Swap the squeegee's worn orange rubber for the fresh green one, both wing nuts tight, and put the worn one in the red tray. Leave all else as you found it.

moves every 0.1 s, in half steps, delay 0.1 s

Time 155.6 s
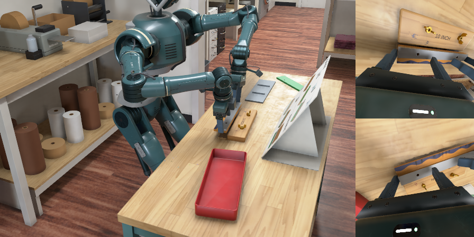C527 R542676579508595529537470588087e461627556 L553677619489596473463471412087e580603704

R503490512
hold
hold
hold
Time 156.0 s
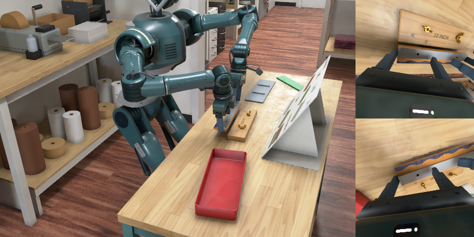C527 R542675579508595529537470588087e461627556 L553677618489596473462471412087e580603704

R498496514 L488492492
R491496518 L480492496
R483496521 L473494499
R478496523 L468498502e497490499
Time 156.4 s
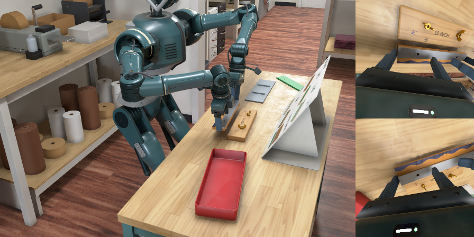C527 R539675580508595529537470588087e458627556 L551676620489596473462471412087e580602705

R474496525 L464498503e495484498
R470498525 L463496502e496486500
R470498525 L464496503e497492499
R472498526 L464498503
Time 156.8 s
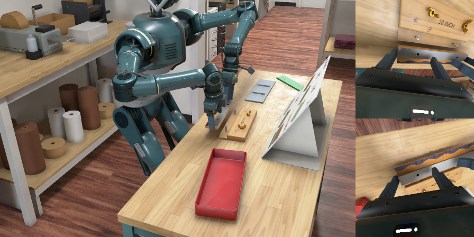C527 R531675583509595529537470588087e452626556 L543677623489596473462471412087e579599704

R473504523 L464502503
R475510523 L465508501
R479516521 L469514499
R483520521 L472516497
